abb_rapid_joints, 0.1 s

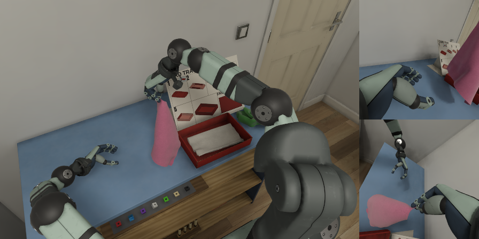R joints 143 -2 23 54 -4 -64 -36, 597 -38 380, 0 -16 -99, 57 81 -13, 0, tips 8 44 102, 17 39 104, 4 59 105, -11 46 102. L joints 111 23 -2 65 -65 -14 21, 613 155 159, -17 -85 -50, -98 22 -4, 52, tips 12 -7 104, 17 -72 105, 3 -72 105, -11 -72 102. Torso joints 767. Base. Camera 8 190 911, 63 -33 -71, -46 -89 0
T_ROB_R: MoveAbsJ [142.6,-1.6,23.1,53.7,-4.1,-64.2,-36.1], vmax, fine, tool0;
T_ROB_R: g_MoveTo 0.0;
T_ROB_R: Set_thumb [7.6,44.2,102.1];
T_ROB_R: Set_index [17.3,38.7,104.3];
T_ROB_R: Set_middle [3.7,59.3,104.9];
T_ROB_R: Set_ring [-10.6,45.7,102.3];
T_ROB_L: MoveAbsJ [110.8,23.2,-2.3,65.3,-65.1,-14.1,20.5], vmax, fine, tool0;
T_ROB_L: g_MoveTo 52.1;
T_ROB_L: Set_thumb [12.4,-7.0,104.4];
T_ROB_L: Set_index [17.5,-71.5,105.2];
T_ROB_L: Set_middle [3.2,-71.8,105.3];
T_ROB_L: Set_ring [-10.7,-71.9,102.4];
Set_torso [767.4];
Set_base [0.0,0.0,0.0];

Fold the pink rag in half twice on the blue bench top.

T_ROB_R: Set_thumb [13.2,47.4,101.4];
T_ROB_R: Set_index [17.5,35.7,103.5];
T_ROB_R: Set_middle [3.7,59.2,104.9];
T_ROB_L: g_MoveTo 52.9;
T_ROB_L: Set_thumb [12.4,-7.3,104.4];
T_ROB_L: Set_index [17.9,-70.9,105.2];
T_ROB_L: Set_middle [3.3,-71.8,105.3];
T_ROB_L: Set_ring [-10.9,-71.3,102.4];
Set_base [-0.2,0.0,0.0];
